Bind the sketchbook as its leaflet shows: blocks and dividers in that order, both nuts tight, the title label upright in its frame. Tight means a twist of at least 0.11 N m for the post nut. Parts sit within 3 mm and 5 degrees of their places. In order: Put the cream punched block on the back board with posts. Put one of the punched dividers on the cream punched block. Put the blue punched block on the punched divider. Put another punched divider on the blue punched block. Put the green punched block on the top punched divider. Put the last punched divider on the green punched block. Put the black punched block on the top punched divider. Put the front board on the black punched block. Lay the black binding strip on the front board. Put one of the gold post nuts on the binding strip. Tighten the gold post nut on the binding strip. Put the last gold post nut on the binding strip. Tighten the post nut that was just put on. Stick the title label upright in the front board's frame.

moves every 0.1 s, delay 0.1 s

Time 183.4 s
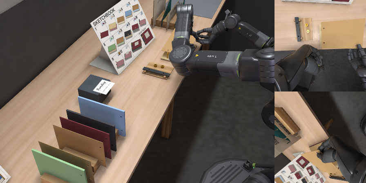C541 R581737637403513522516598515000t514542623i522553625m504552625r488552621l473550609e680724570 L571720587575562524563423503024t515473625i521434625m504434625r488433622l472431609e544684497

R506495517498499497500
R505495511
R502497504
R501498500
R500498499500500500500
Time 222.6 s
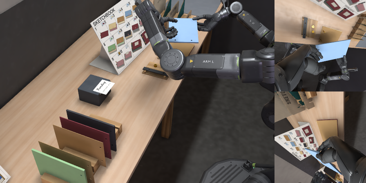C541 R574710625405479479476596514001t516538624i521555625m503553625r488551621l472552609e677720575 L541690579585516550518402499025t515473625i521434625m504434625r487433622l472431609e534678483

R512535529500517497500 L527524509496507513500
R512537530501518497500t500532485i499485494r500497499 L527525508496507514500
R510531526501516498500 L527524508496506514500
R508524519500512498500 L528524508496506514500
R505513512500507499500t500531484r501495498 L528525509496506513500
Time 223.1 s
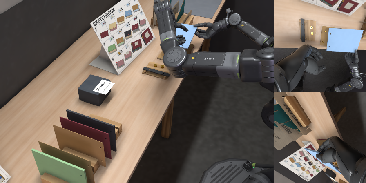C541 R580730643402485510487597522001t516538625i520555625m503554625r487552622l472552609e679723571 L556706584583542537544410503025t515473625i521434625m504434625r487433622l472431609e537680489

R503506505500504500500 L527524508496506513500e509498518
L524522507496506512500
R500499499 L519516506497505510500
L513511503498503507500
R500498499 L507504501
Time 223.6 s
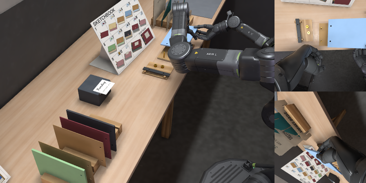C541 R581734646402485515489597522001t515538624i519555625m503554625r487551622l472552609e679724570 L568718588576560525562421503025t515473625i521434625m504434625r487433622l472431609e542680497

L503501499
L500499499500500500500
hold
hold
L501499499
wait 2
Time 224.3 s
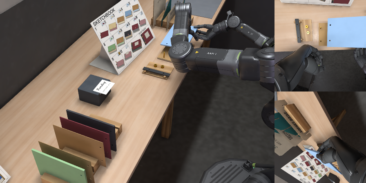C541 R581734646402485515489597522001t515538624i519555625m503554625r487551622l472552609e679724570 L569719588575562524563422503025t515473625i521434625m504434625r487433622l472431609e543680498

hold
hold
Rt499531484
L499499498
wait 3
R498498493500500501500
R495498487501499502500
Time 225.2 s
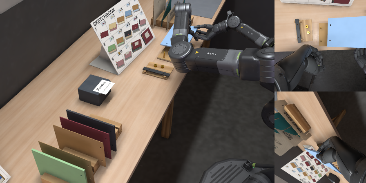C541 R581734646402485515489597522001t515538624i519555625m503554625r487551622l472552609e679724570 L569719588575562524563422503025t515473625i521434625m504434625r487433622l472431609e543680498

R493500482501499503500m501493497
R493501481502499503500e505505493
R493504481502499503500e506505493
R495505483501499503500
R496505487
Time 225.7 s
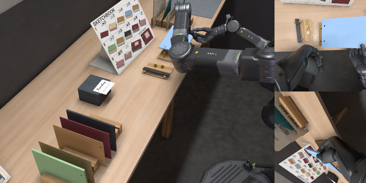C541 R578734638403482514485596525001t515538624i519555625m503554625r487551622l472552609e681727566 L569719588575562524563422503025t515473625i521434625m504434625r487433622l472431609e543680498

R497503492501499502500
R498501496
R500500497
hold
hold
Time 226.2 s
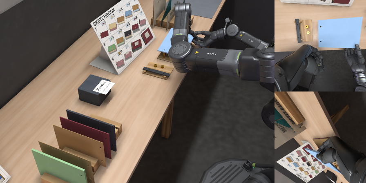C541 R577737634403479512483595526002t515538624i519555625m503554625r487551622l472552609e681728564 L569719588575562524563422503025t515473625i521434625m504434625r487433622l472431609e543680498

hold
hold
hold
R500500499
R500501499500501500500
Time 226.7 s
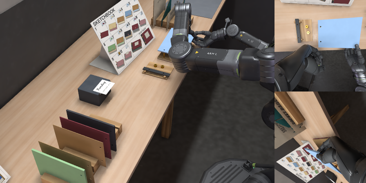C541 R577737634403479512483595526001t515538624i519555625m503554625r487551622l472552609e681728564 L569719588575562524563422503025t515473625i521434625m504434625r487433622l472431609e543680498

R500502499
R500503498
R500504498
R500504499e503498504
Re505497507
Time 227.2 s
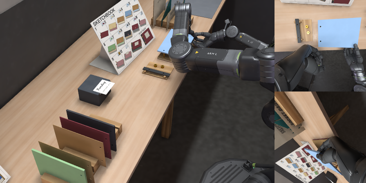C541 R576739634403480513484595526001t515538624i519555625m503554625r487551622l472552609e681728563 L569719588575562524563422503025t515473625i521434625m504434625r487433622l472431609e543680498

Rt498531485
hold
hold
R501499499
hold
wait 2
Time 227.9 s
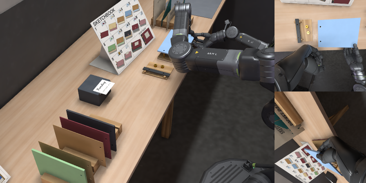C541 R577740634403480513484595526001t515538624i519555625m503554625r487551622l472552609e682728565 L569719588575562524563422503025t515473625i521434625m504434625r487433622l472431609e543680498

hold
R502499499
hold
hold
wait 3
R499499499499500498500
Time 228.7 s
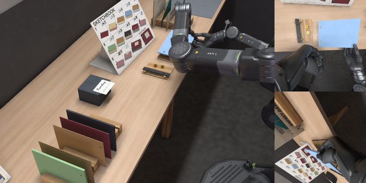C541 R577740634403480513484595526002t515538624i519555625m503554625r487552622l472552609e683728565 L569719588575562524563422503025t515473625i521434625m504434625r487433622l472431609e543680498

R499501499498501495500t498524489i500488495m501495498r501496498 L499498497500500501500t500499500
R499501499497500495500t499508497i501496498m500498499r500499499 L491497486499498503500
R499500499498500497500t500499500i500501500m500501500r500501500l500501500 L480496473499495505500i500501500m500501500r501501500
R500499500499500497500t500499500i500502500m500501500r500501500l500502500 L471495461498493506500
R500500499498500496500t500499500i499502500m500502500r500502500l500503500 L467495456498493507500r500501500l500501500
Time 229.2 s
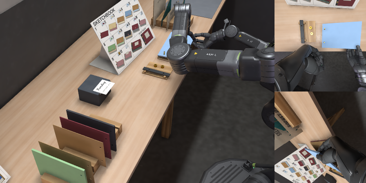C541 R577741635402486514490597523004t515536625i520555625m503555625r487552622l472552609e682727566 L565718583571565526566425506024t515472625i521434625m504434625r487433622l472431609e540680493

R500501499495500492500t500499500i500502500m500503500r500503500l500503500 L466495454498493508500
R499503499492501487500t500495500i500506500m500506500r500505500l500506500 L466495454497492508500e483492458
R498503500491502485500i501508500m500507500r500508500l500511500 L465494454497492508500e485489457
R498504500491502484500i501507500m500505500r500509500l500509500 L465494454497492508500t500499500
R498504500491502484500i501503500l500506500 L466495454497492509500i500501500m500501500
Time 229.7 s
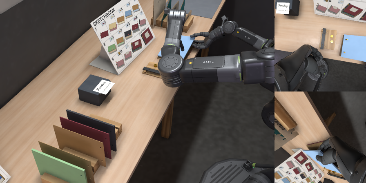C541 R576743635401505515507599513015t515532625i519563625m504561625r487559622l472560609e679724570 L546716560557575533574435519023t515472625i521434625m504434625r487434622l472432609e530677471

R498504501490502484500i501499500r500503500 L466495454498492509500i499500500m501500500r500501500l500501500
R499505500490501484500i501497501r501500500 L466495454498492508500i500501500m500501500
R502505499492501485500i500498500m500503501r500499500 L466495455497492508500t500499500i500499500m500499500
R507504497494501489500i500499500e495489511 L466494456497492508500i500501500m500501500
R512504495495501492500m500505502 L466494455497492509500i500499500m500499500
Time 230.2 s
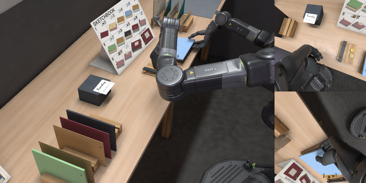C541 R575746635407534515534594497016t515530625i521564626m504560624r488564622l472565609e670715577 L527715536540584537579448532021t515471625i521435625m504435625r487435622l472433609e527673448

R516503493495501493500m500506502 L468495456497492509500i500501500m500501500e504487462
R515503493496500493500m500506502 L468495456497492508500t500499500i500499500m500499500r500501500l500501500
R510503496496500494500m500501500 L467494456498492508500i500502500m500501500
R506503497497500494500l500501500 L467494455498492508500m500502500
R508491496498500496500m500499499 L466495455497492509500m500502500
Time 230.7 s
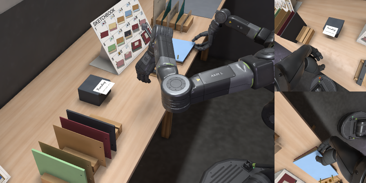C541 R581749632413548513547588489019t515530625i521564625m504565626r487564622l472565609e671714580 L508713513521590537580462546020t515470625i521435625m504435625r487436622l472434609e530667429

R510476493499500499500t500499500i500501500r500501500l500501500 L466495455497492509500
R509466493500497505500 L468494456498492509500
R506463492501493510500i500501500m500501500r500502500l500501500e513504501 L468494456498491509500
R502466491502490513500i500501500r500501500e512505499 L467495456497491509500
R499469491502489514500t500499500i500501500m500501500r500501500l500501500e510504499 L466496456497492508500
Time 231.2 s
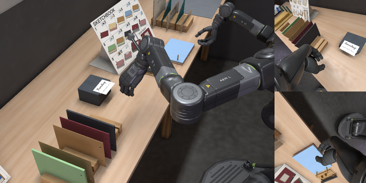C541 R585738629411546509545589490020t515529625i521564625m504564625r487565622l472567609e675714581 L488711489501593535577476559018t515470625i521437625m504437625r487436622l472434609e536662413

R497471491502488514500e509503499 L466495455497492509500
R497471491502488514500t500498500i500501500m500501500r500501500l500501500e507503499 L467495456498492509500
R498471491502489515500 L467495457498492509500
R498471491502489515500i500501500m500501500l500501500 L466495456497491509500
R497471491503489515500 L467496456497491509500
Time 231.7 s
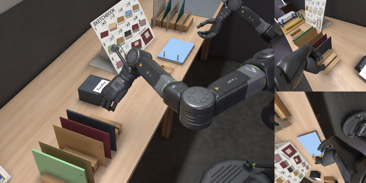C541 R583721623403522491522598501023t515527625i521566625m504566625r487566622l472568609e679715581 L469709466483594530570490571018t515470625i521437625m504437625r487436622l472434609e541658404

R496471491503489515500 L467498456498492509500
R497472490502489514500 L467500456498492509500
R497471491502489514500 L467500457497492509500
R496470491502488515500e492499499 L473501465498493507500
R496472491502489514500e490499498 L481503475499495505500
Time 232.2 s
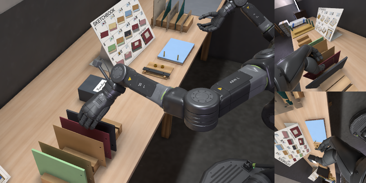C541 R581707618403500474498600506024t515527625i521566625m504566625r487566622l472568609e680715581 L452709445466591523560502580018t515470625i521437625m504437625r487436622l472434609e543656402

R497475492502490513500 L489502486499497504500
R498479494501492510500 L496500494499498502500
R499488497501495506500
hold
R501498500500500501500
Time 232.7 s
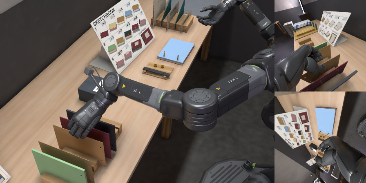C541 R579694613412481457475597507024t515527625i521566625m504566625r487566622l472568609e676714581 L444710435459589519554508584018t515470625i521437625m504437625r487436622l472434609e542657403

hold
hold
R502500500 L501498500
L501500500
L500510499501500500500
L499521498
